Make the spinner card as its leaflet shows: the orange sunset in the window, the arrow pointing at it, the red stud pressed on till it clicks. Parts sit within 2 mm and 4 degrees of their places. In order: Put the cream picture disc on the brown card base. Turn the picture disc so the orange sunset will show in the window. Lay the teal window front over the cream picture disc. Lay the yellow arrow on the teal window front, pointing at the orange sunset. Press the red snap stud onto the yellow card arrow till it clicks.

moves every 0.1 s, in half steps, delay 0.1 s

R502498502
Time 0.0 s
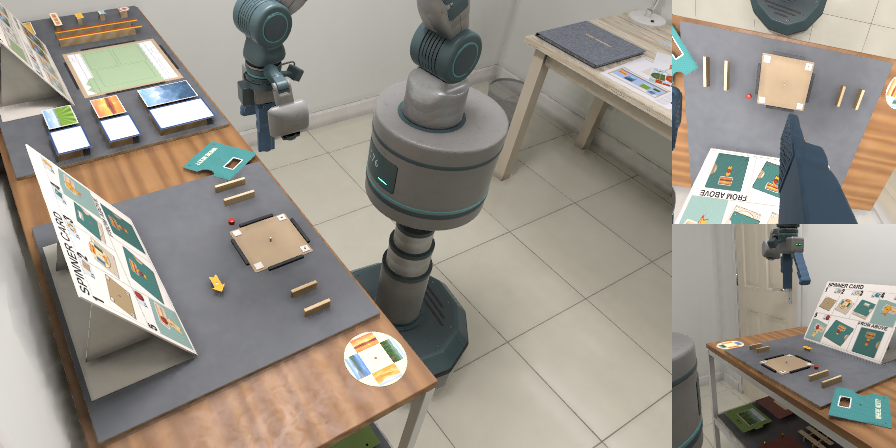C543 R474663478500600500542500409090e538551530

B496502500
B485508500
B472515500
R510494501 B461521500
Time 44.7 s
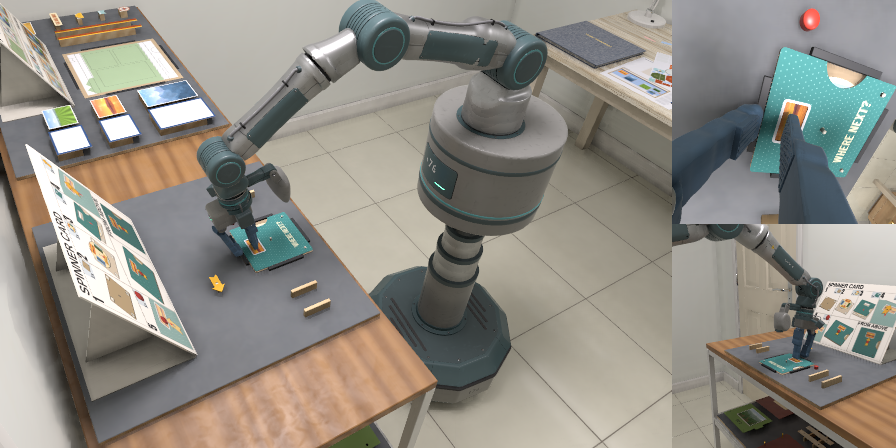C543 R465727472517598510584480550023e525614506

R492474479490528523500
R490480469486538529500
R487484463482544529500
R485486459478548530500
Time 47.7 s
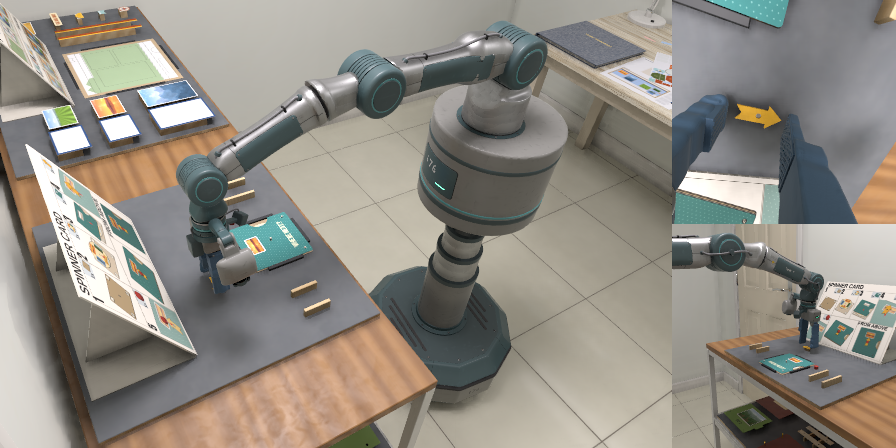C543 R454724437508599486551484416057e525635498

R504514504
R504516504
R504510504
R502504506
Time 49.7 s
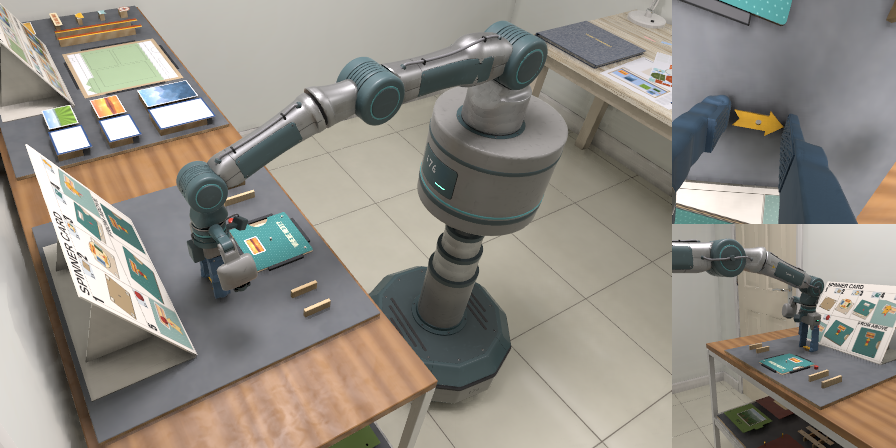C543 R454728437508599487552484416054e525639498

hold
hold
hold
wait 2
R506490506500502500500
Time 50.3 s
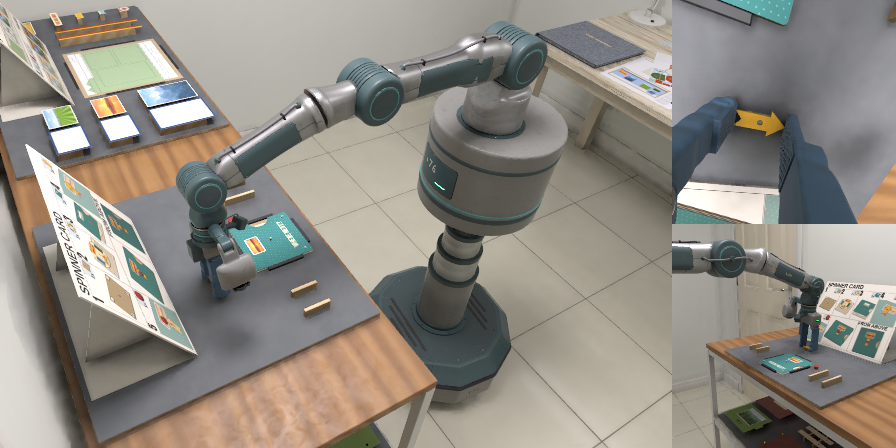C543 R454728438508599487552485416049e525639498

R507482508500506502500
R507474515502516504500
R510472525502528506500
R513474535501540512500
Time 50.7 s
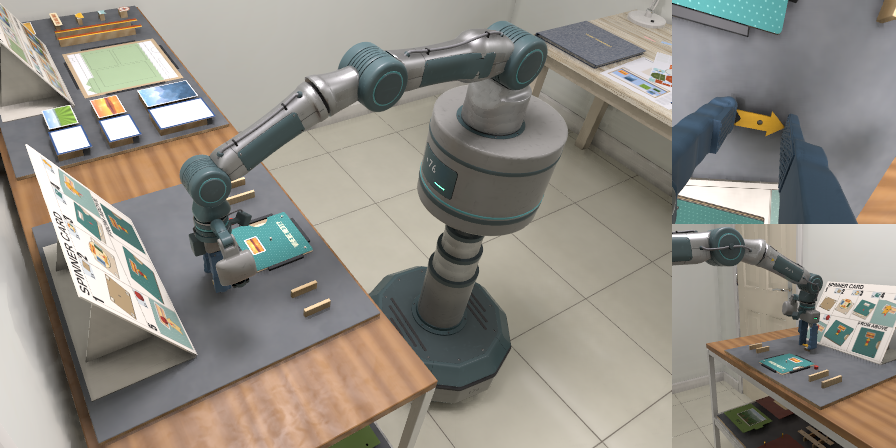C543 R455724439506599487544486411049e526631498

R516478545497548518500
R516478547494550521500
R516480547490550521500
R514484547485550519500
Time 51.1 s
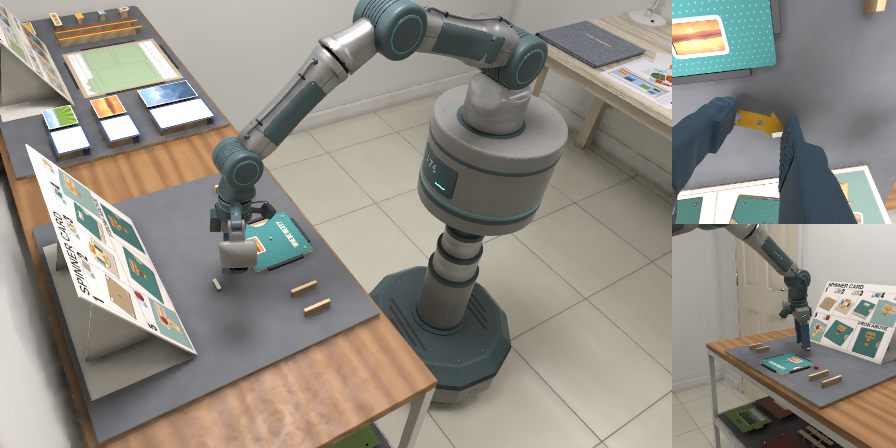C543 R458720448488598485512487402049e531606501

R516486547483548517500
R518492547485548507500
R520500547488550497500
R520510549493550487500
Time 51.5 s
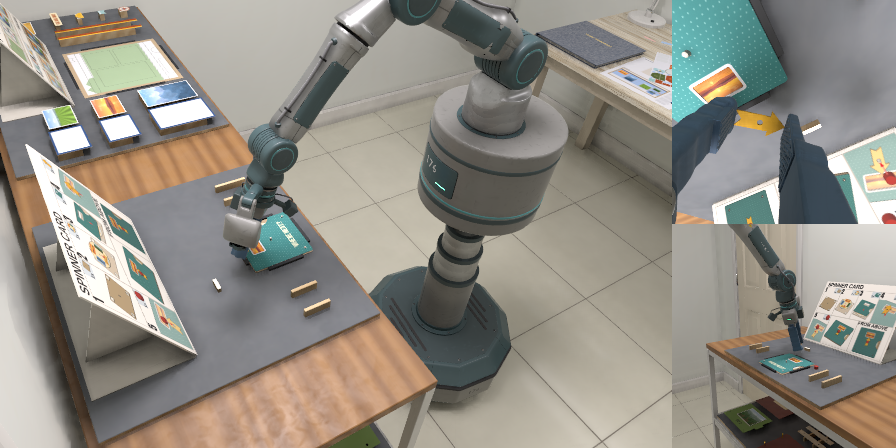C543 R461718458473594481477475406049e536591507

R522516548498552478500
R522518550502554474500
R522516548502552476500
R522516546502550478500
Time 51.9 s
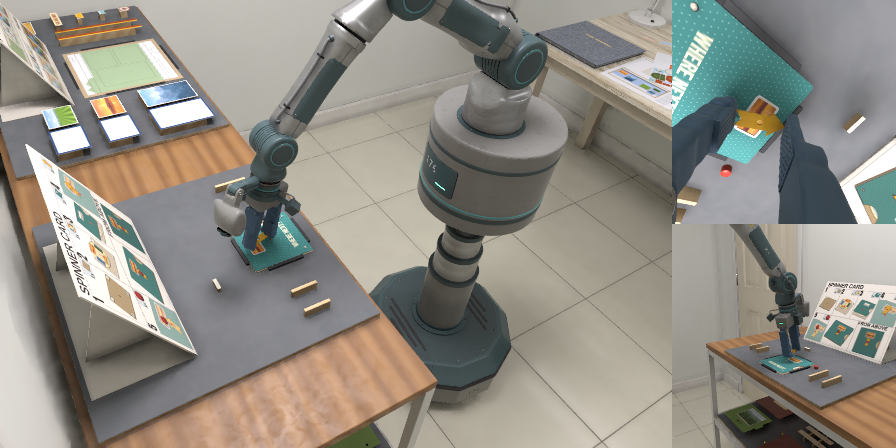C543 R466722468482598489439480424049e535590509

R521514542504546480500
R514510531505534486500
R510504519503522492500
R507500510502510496500
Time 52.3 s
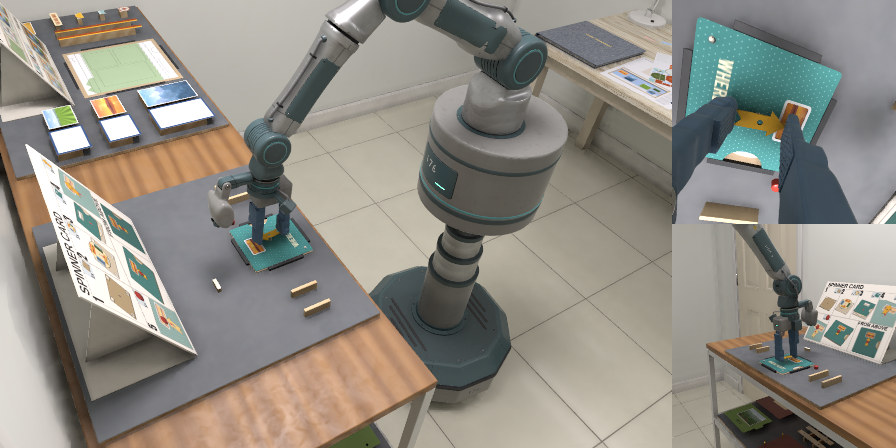C543 R469725475492600495417491445049e532592511

hold
R500498502
R500498502
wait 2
R502498500
R500498498
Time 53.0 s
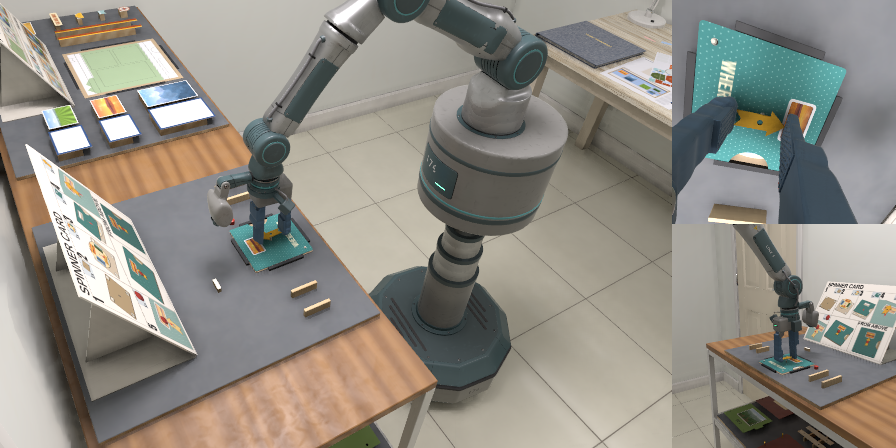C543 R470726476493600495415492447049e532592511

hold
hold
hold
R502500502500502500500
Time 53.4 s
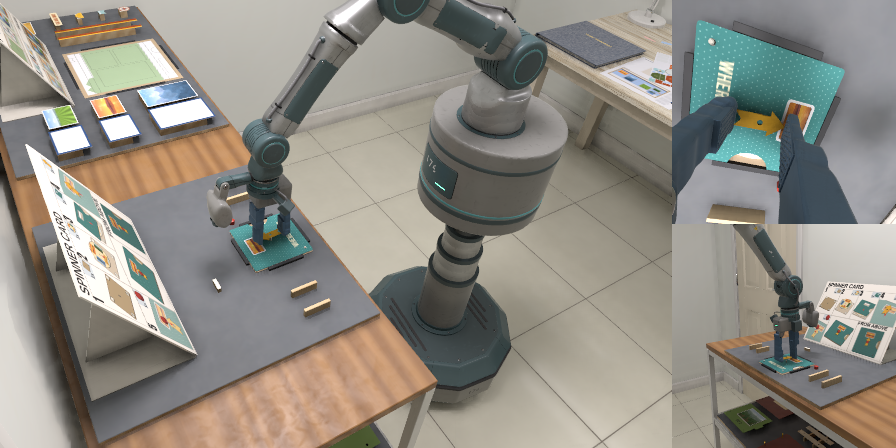C543 R470726476493600495415492447049e532593511

R502504502500504500500
R502506502
R502506502
R502504502
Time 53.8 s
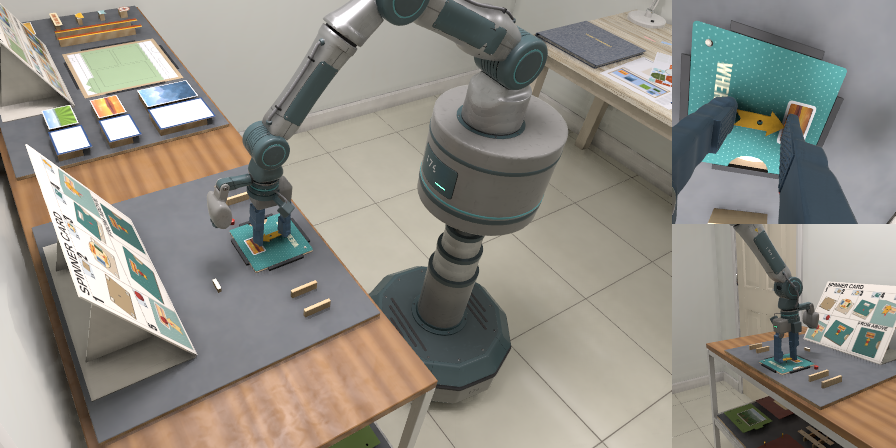C543 R470727476493600496414492449049e532593511

R502502502
R502502502
R502504500
hold
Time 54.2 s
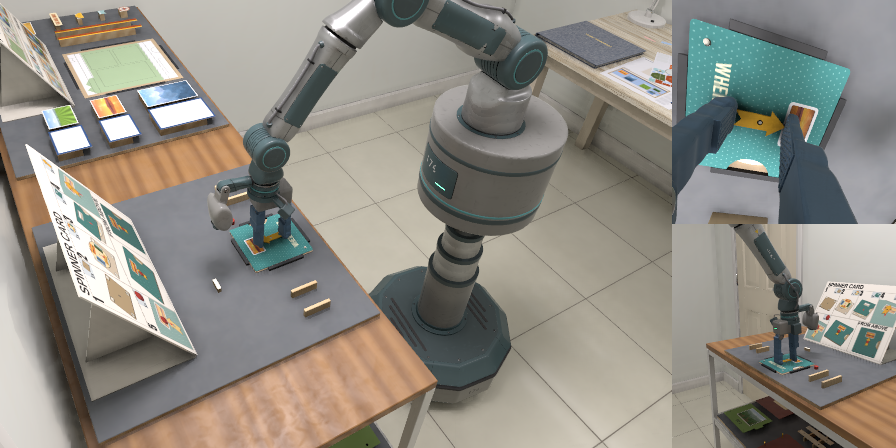C543 R470728476493600496414492449049e531594511

R502498502
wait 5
R500496500500500500514
R498496498500500500506
hold
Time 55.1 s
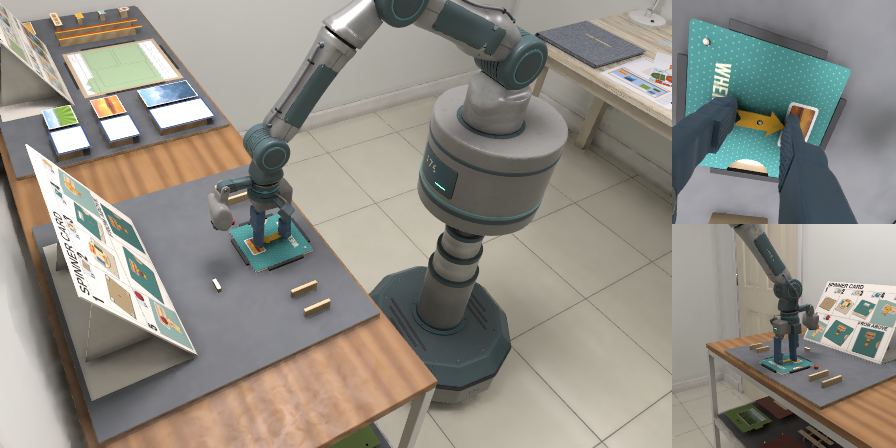C543 R470728476493600496414492449049e531594511

hold
R502498502
hold
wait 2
R500490502
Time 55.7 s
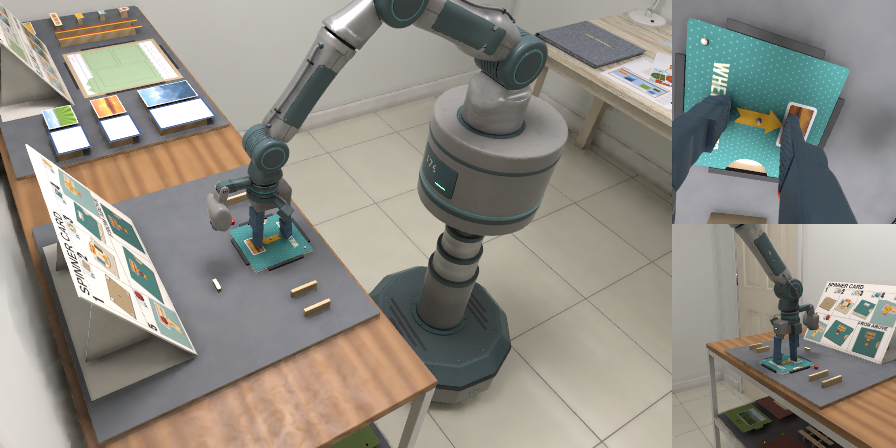C543 R469728476493600496414492449055e531594511

R498484502498500502466
R487480511496496502500
R473480520492490503500
R452486534489482507500
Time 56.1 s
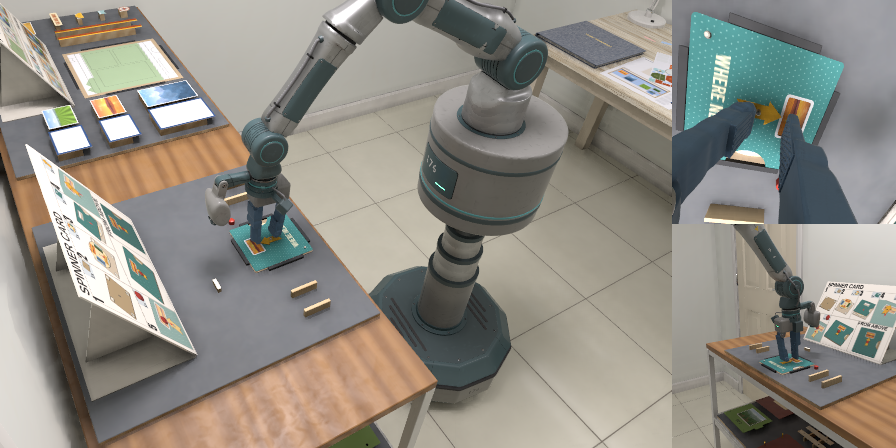C543 R467725477492599494416490447021e531593512

R439496543487476513500
R435502547487476515500
R439502545489476517500
R455500536493482515500
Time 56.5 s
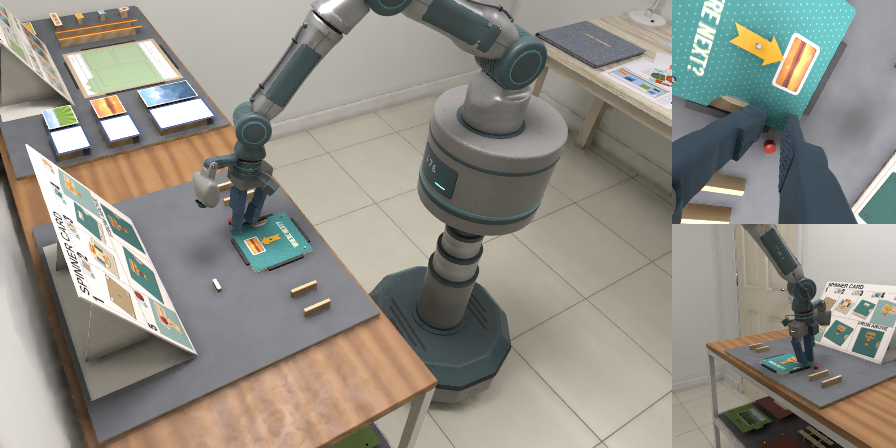C543 R455725486485597483427478435021e527593521

R472500522497488510500
R487498511498494506500
hold
hold
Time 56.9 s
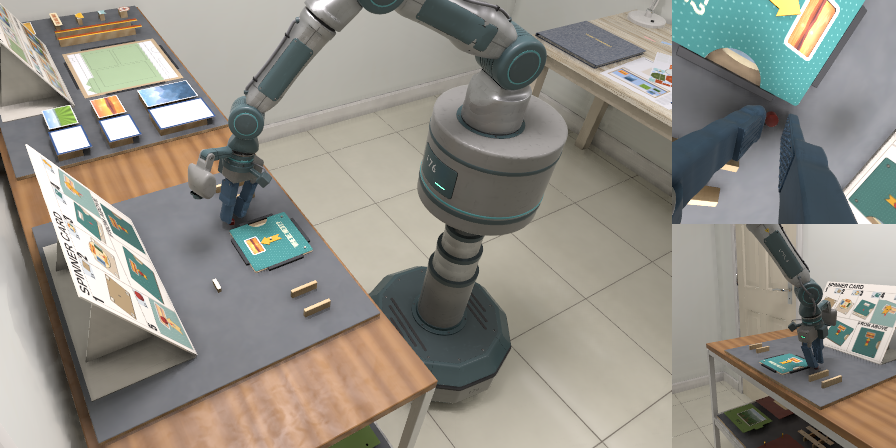C543 R449726491480596479434471430021e524595526

hold
hold
hold
R502498498
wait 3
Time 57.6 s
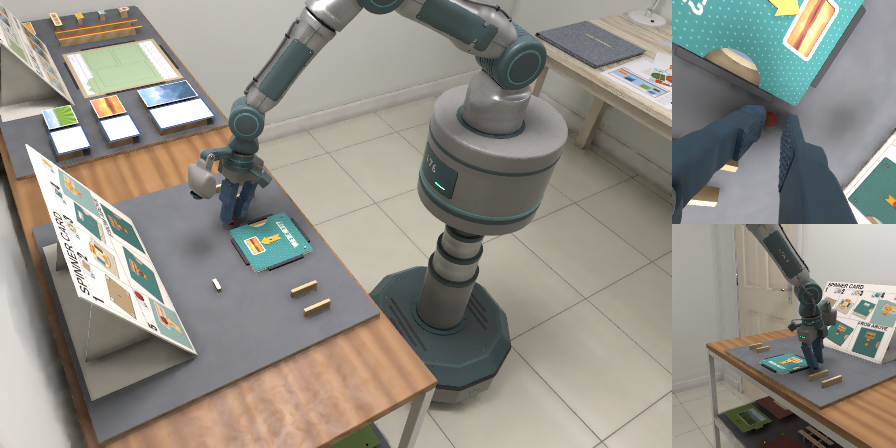C543 R449726491480596479434471430021e524595525

R502500502500500500503
R502504504500500500503
R502506504500500500503
R502508502500500500496
R502508500
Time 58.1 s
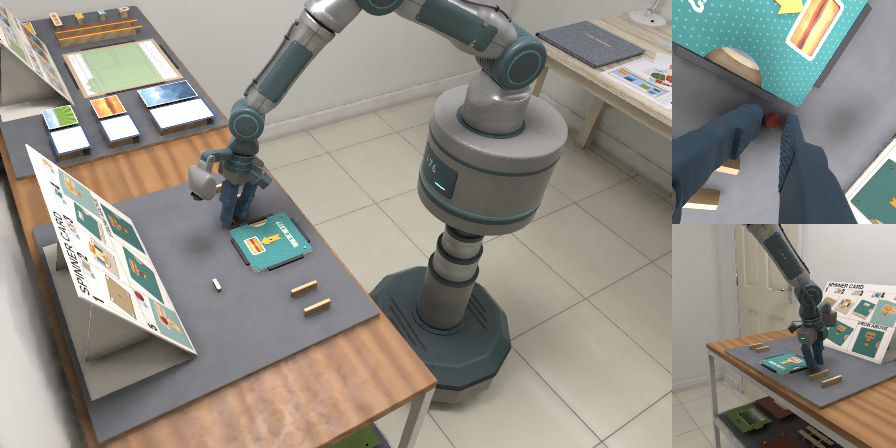C543 R449727491480596479434472430024e524595525

R502506500
R502504500
R502506500
R502506500
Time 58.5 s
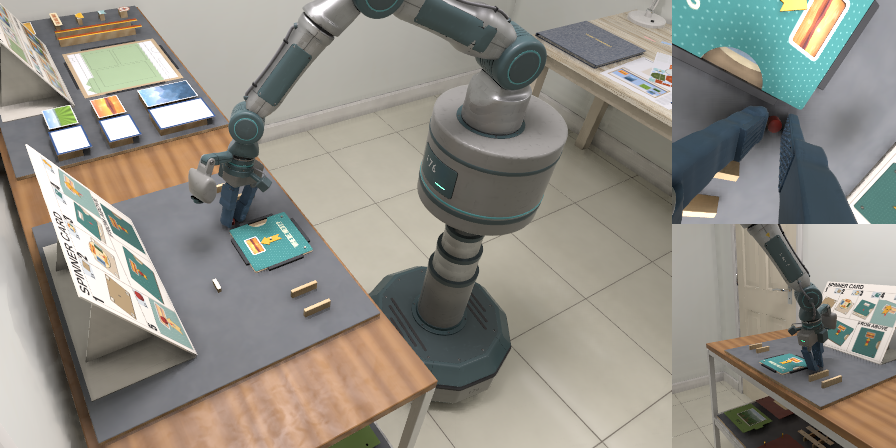C543 R449729491480596480434472430018e523597525

R502506502
R502498500
hold
hold
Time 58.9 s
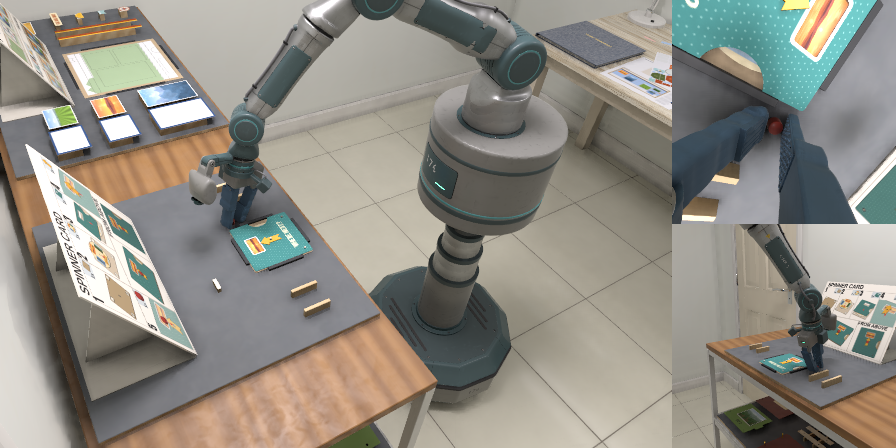C543 R449730491481596480434472430018e523597525

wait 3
R504498504
R504500506498500500489
R504500504
hold
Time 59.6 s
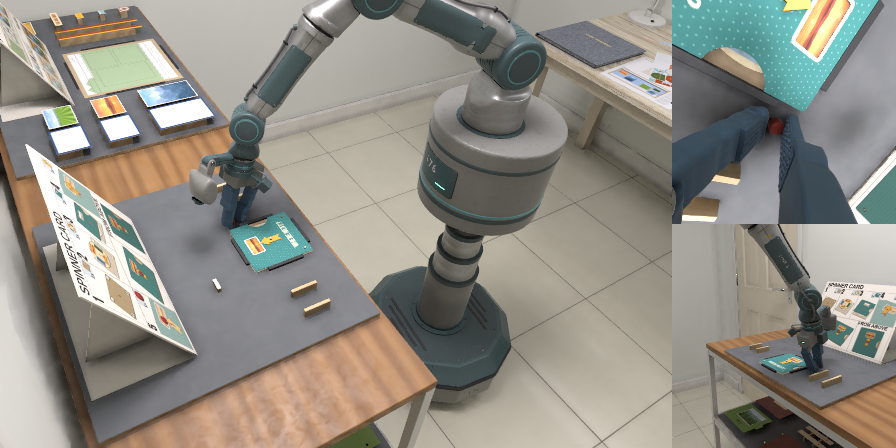C543 R449730491480596479434471430017e523597525

hold
hold
hold
R502498502500500500495
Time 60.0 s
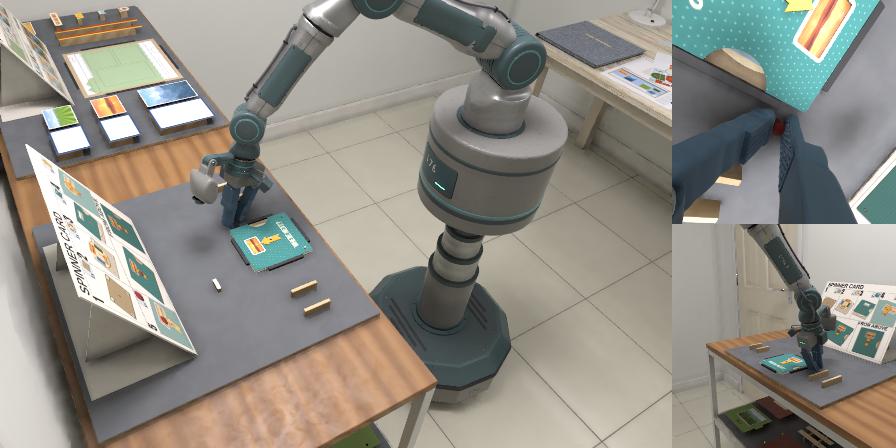C543 R449730491480596479434471430012e523597526

hold
hold
R502498500
R502496500
R502488500
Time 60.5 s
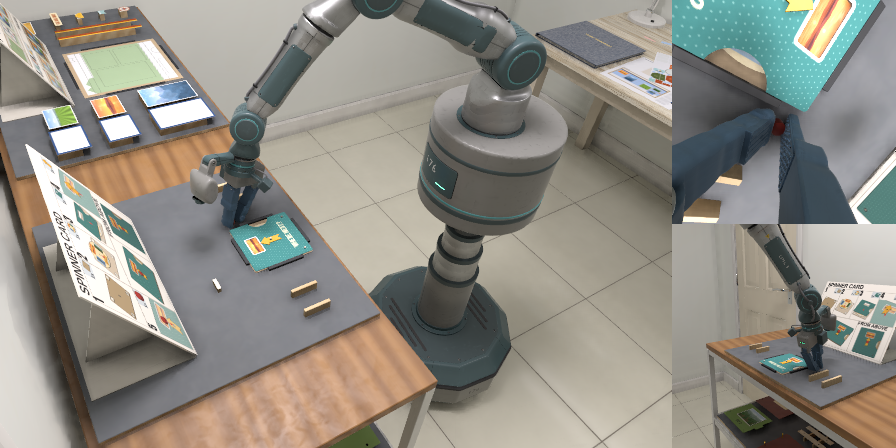C543 R449730492481596479434471430011e523597526

R504478500502498502500
R512466495504492506500
R523460490509484511500
R541464481513472517500
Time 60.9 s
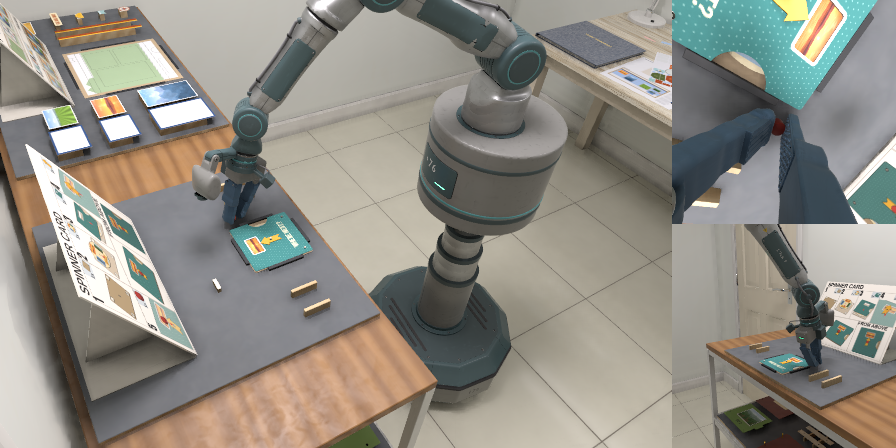C543 R451725491479596480438471427011e525594525

R556474472516460521500
R564486467513456513500
R568498467508456499500
R566510469497458486500
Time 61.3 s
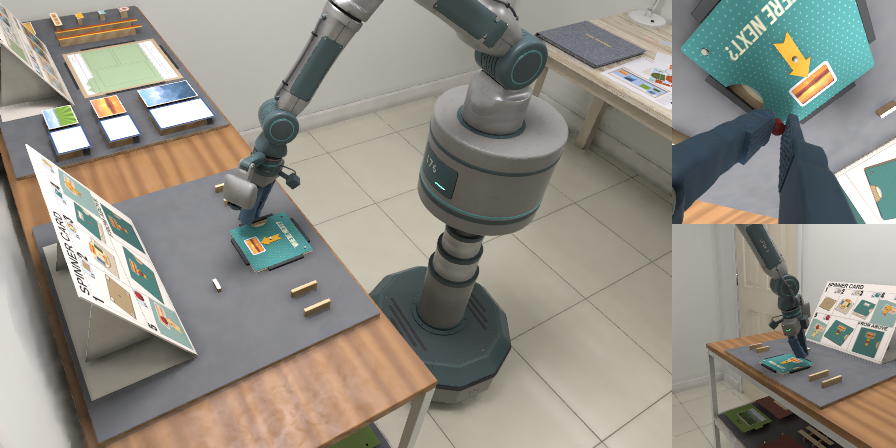C543 R462721484473595483465474410011e533585520

R562516469486464477500
R548514474482472477500
R533508481483480483500
R519502490487490491500
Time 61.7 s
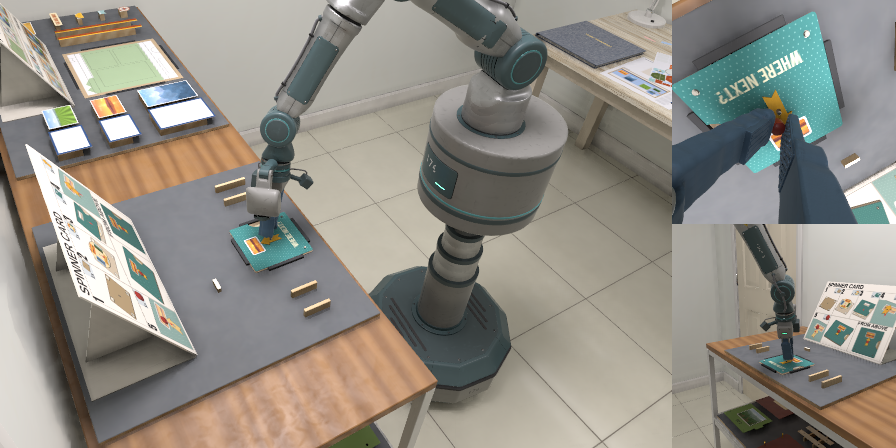C543 R474724478491595471485470406011e532586520

R508498497
hold
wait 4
R500498502
hold
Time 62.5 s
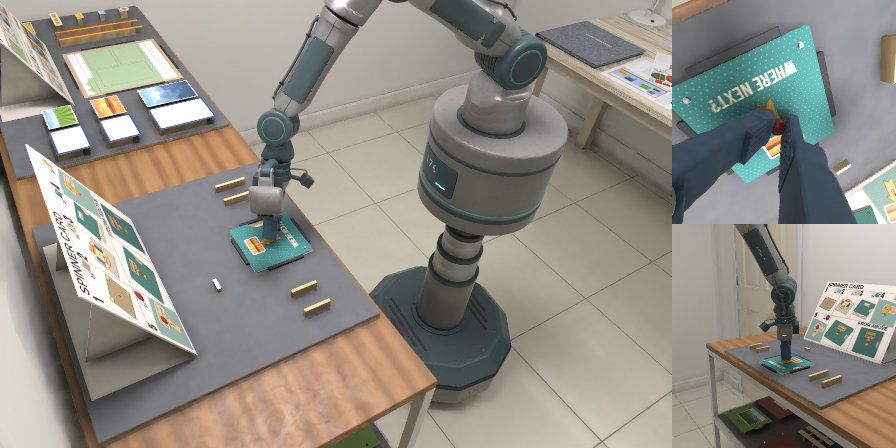C543 R475724477495594467486466407011e531587521

hold
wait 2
R502500500
R502504502
R502504502
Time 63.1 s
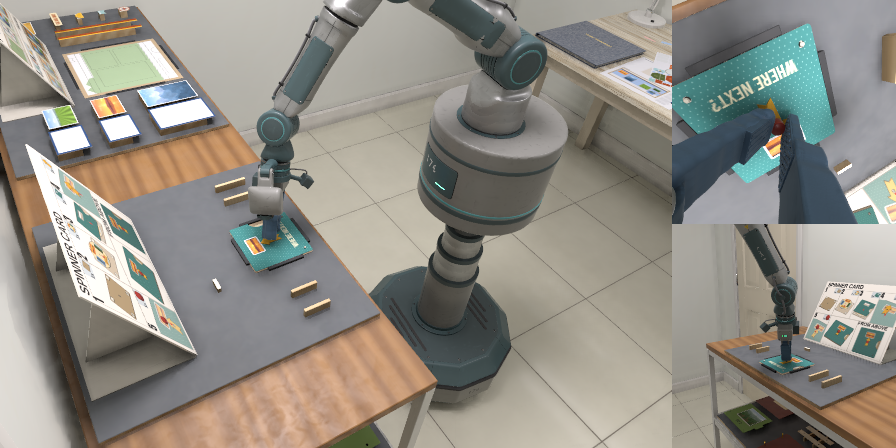C543 R475725477495594467486466407011e531587521

R502504502
R502502500
R502502500
R502504500
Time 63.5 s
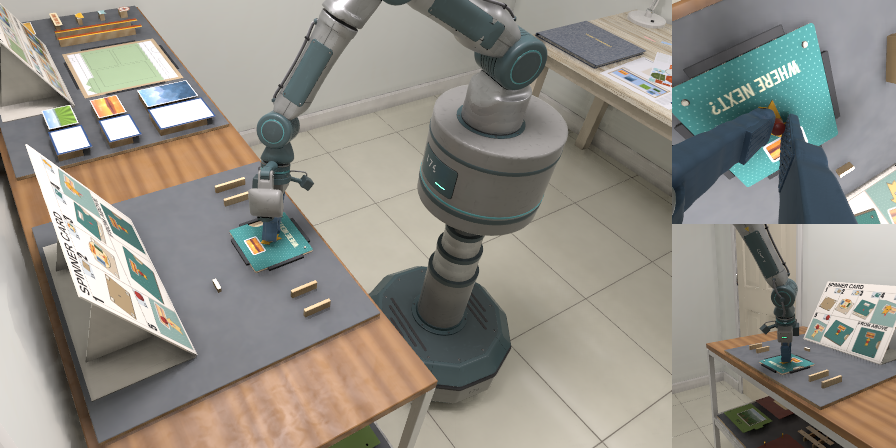C543 R475726477495594467486466407011e530588521

R502504502
R502502502
R502502502
R502504502
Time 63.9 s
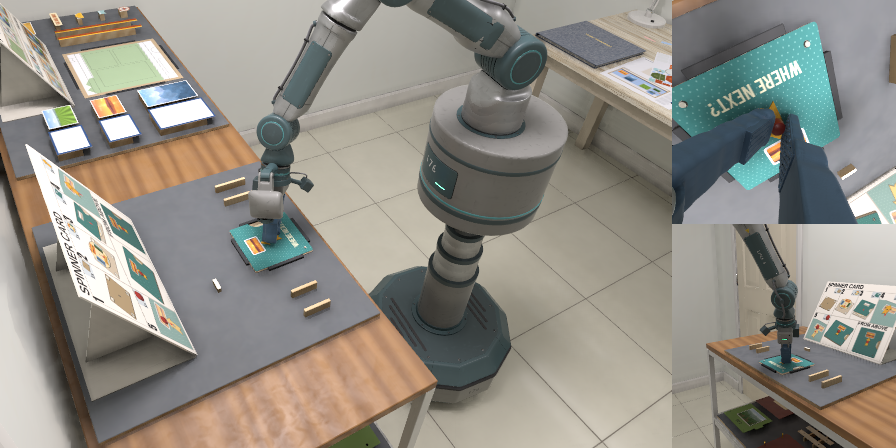C543 R475727477495594466486466407011e530589521

R502504500
R502506502
R502506502
hold
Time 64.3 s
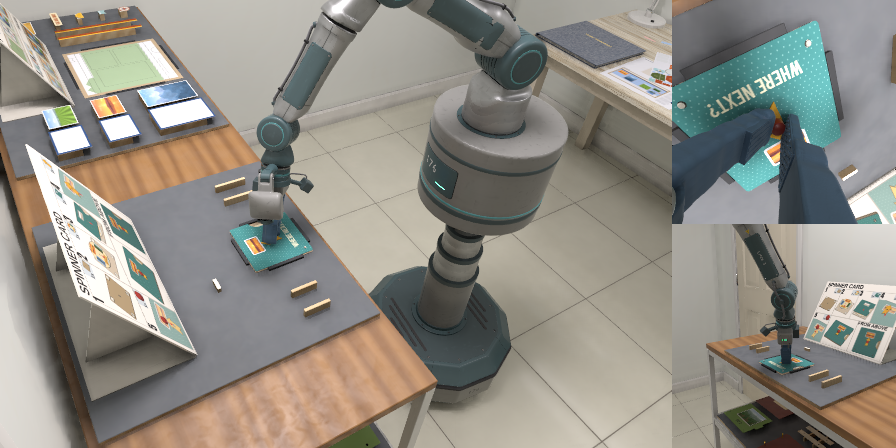C543 R475728477494594466486466407011e529589520

R502498502
hold
hold
hold
hold
